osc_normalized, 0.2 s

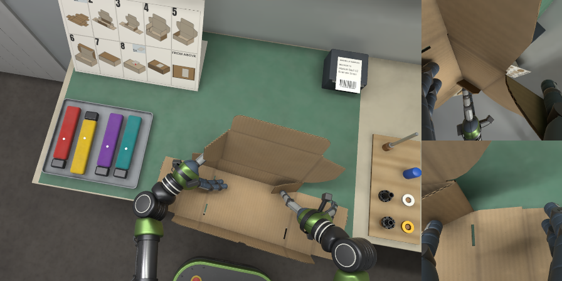R 510 -149 805, 52 -5 -86, -10 -100 0, 126, tips 0 -75 145, 12 74 147, -12 73 147. L 565 115 836, 48 -80 -36, 68 8 73, 126, tips 0 75 146, 12 -74 146, -12 -74 147. Base. Camera 389 126 1760, 25 4 -97, 18 -98 1

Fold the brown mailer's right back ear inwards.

[0.038, 0.008, -0.007, -0.011, -0.049, -0.005, -1.00, 0.000, 0.000, 0.000, 0.000, 0.000, 0.000, 0.000, 0.000, 0.000, 0.000, 0.000, 0.000, 0.000, 0.000, 0.000, -1.00, 0.000, 0.000, 0.000, 0.000, 0.000, 0.000, 0.000, 0.000, 0.000, 0.000, 0.000, 0.000]
